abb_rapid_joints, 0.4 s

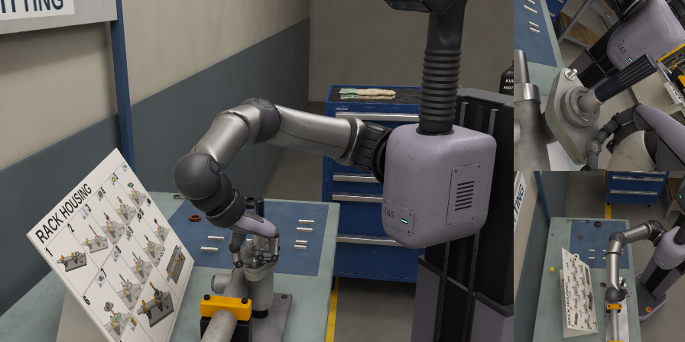R joints 109 10 72 67 -35 -104 -120, 440 29 137, 0 0 -100, -100 9 0, 5, tips 15 25 91, 16 48 92, 5 37 62, -8 34 56. Torso joints 734. Base. Camera 782 759 572, -41 -86 -31, -90 43 -1
MoveAbsJ [109.1,10.2,71.6,66.8,-35.3,-104.2,-120.2], vmax, fine, tool0;
g_MoveTo 5.3;
Set_thumb [14.6,24.6,90.7];
Set_index [15.6,48.0,91.6];
Set_middle [5.3,36.9,62.4];
Set_ring [-8.1,33.8,55.7];
Set_torso [733.9];
Set_base [0.0,0.0,0.0];

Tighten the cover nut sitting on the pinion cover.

MoveAbsJ [109.0,10.1,71.6,66.5,-35.3,-104.3,-120.3], vmax, fine, tool0;
g_MoveTo 0.0;
Set_thumb [14.5,30.1,88.7];
Set_index [15.6,43.4,90.1];
Set_middle [4.5,36.8,60.9];
Set_ring [-8.3,34.8,54.1];
Set_base [0.0,0.1,0.0];
